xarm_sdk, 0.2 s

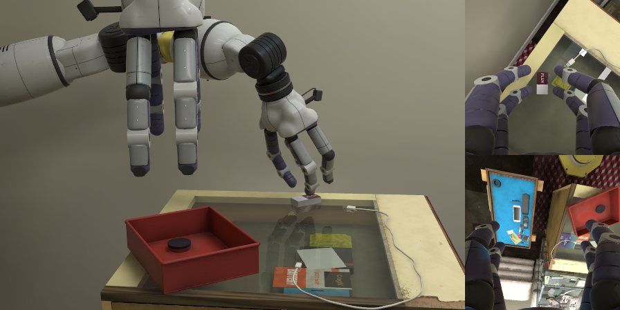R 486 -639 316, 0 0 -100, 22 97 0, 202, tips 30 -117 235, 29 116 235, -29 116 235, -29 -116 235. L 911 -106 68, 38 9 -92, 22 -98 0, 53, tips 30 39 235, 29 -40 235, -29 -39 235, -29 39 235. Camera 360 -1483 505, 24 94 -25, 97 -26 -2
right.set_servo_cartesian([486.1, -639.4, 316.1, -180.0, 0.1, 167.1])
right.set_gripper_position(850)
right.move_thumb(29.5, -116.7, 234.6)
right.move_index(29.5, 116.5, 234.7)
right.move_middle(-29.5, 116.5, 234.7)
right.move_ring(-29.5, -116.5, 234.7)
left.set_servo_cartesian([911.3, -106.3, 68.0, -179.8, -22.8, 12.5])
left.set_gripper_position(225)
left.move_thumb(29.7, 39.1, 234.9)
left.move_index(29.5, -39.9, 234.7)
left.move_middle(-29.5, -39.5, 234.7)
left.move_ring(-29.5, 39.4, 234.6)

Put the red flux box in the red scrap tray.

right.set_servo_cartesian([486.5, -639.5, 315.8, -180.0, 0.0, 167.1])
right.move_thumb(29.5, -116.6, 234.7)
right.move_index(29.5, 116.3, 234.7)
right.move_middle(-29.5, 116.3, 234.7)
right.move_ring(-29.5, -116.3, 234.7)
left.set_servo_cartesian([923.5, -105.5, 44.1, -180.0, -23.1, 12.4])
left.set_gripper_position(199)
left.move_thumb(29.7, 35.1, 233.9)
left.move_index(29.5, -33.9, 233.7)
left.move_middle(-29.5, -33.4, 233.7)
left.move_ring(-29.5, 33.4, 233.6)
